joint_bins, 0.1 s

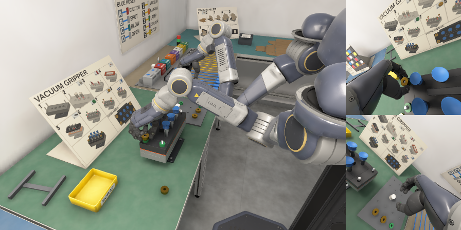R joints -21 50 45 111 -14 -115 -43, 490 -248 993, 1 0 -100, 98 21 1, 32, tips 15 23 124, 24 70 125, 7 70 126, -10 40 66, -21 39 60. L joints -68 54 63 100 -60 -81 8, 514 95 934, 0 -1 -100, -92 -40 0, 19, tips 15 -29 124, 24 -63 125, 7 -63 126, -10 -40 61, -21 -40 55. Torso joints 556. Base. Camera 210 572 1411, 32 -75 -57, -92 -40 0

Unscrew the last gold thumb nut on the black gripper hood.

128 128 128 128 128 128 128 86 128 128 128 128 128 128 128 128 128 128 128 128 128 128 128 130 134 127 116 108 121 161 9 128 128 128 128 128 128 128 128 128 128 128 128 128 128 127 128 128 128 128
